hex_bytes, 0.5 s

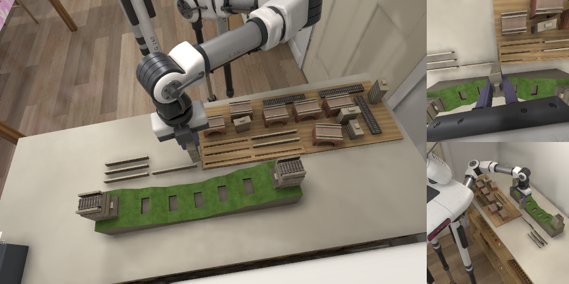R -117 503 277, 0 100 0, 97 0 25, 22. Base. Camera 670, -10 87 48, 99 12 0

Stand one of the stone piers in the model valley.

3AB6B693C80F805950D90800800800
